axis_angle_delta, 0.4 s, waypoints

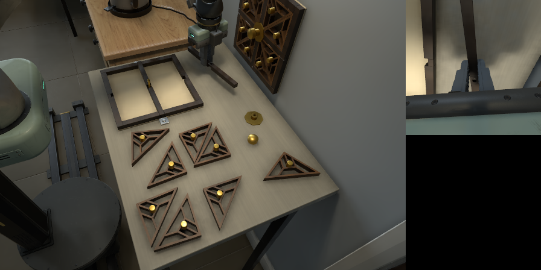R 617 38 868, 0 0 -100, 96 27 0, 13. Camera 309 -608 1403, 27 56 -79, 92 -39 4

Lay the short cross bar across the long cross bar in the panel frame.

position: -4.1 -0.4 1.2; rotation: 0.00 0.01 -1.00 25.2; gripper: 0.0
